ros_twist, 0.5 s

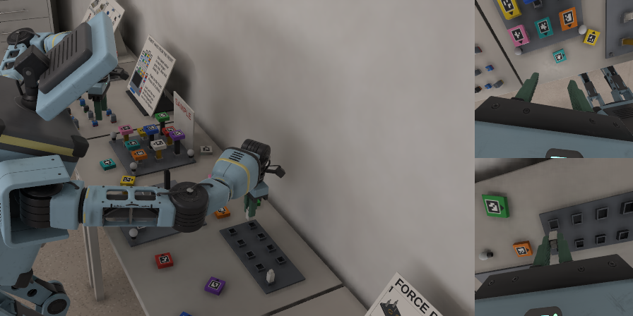R 650 -226 74, 0 0 -100, -1 -100 0, 15. L 361 305 208, 0 0 -100, -50 -86 0, 58. Base. Camera -60 -1319 1114, 43 72 -55, 88 -48 6

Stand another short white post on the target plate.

right_twist: {linear: {x: -0.177, y: 0.035, z: 0.028}, angular: {x: 0.00, y: 0.00, z: 0.00}}
right_gripper: {position: 0.010}
left_twist: {linear: {x: 0.000, y: 0.000, z: 0.000}, angular: {x: 0.00, y: 0.00, z: 0.00}}
left_gripper: {position: 0.058}
cmd_vel: {linear: {x: 0.000, y: 0.000}, angular: {z: 0.000}}
